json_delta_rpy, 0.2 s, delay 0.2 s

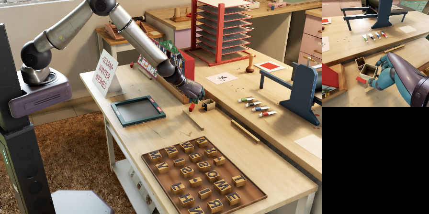R 594 -366 98, 40 32 -86, 48 -87 -10, 25, tips 15 19 124, 15 73 125, 7 45 63, -10 42 56, -22 42 51. Base. Camera -396 -1256 788, 58 66 -49, 74 -67 -3

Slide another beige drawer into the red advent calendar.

{"arm": {"position": {"x": -15.2, "y": 32.0, "z": 6.4}, "rotation": {"roll": 1.0, "pitch": 2.6, "yaw": -3.7}, "grip": 0.10}}
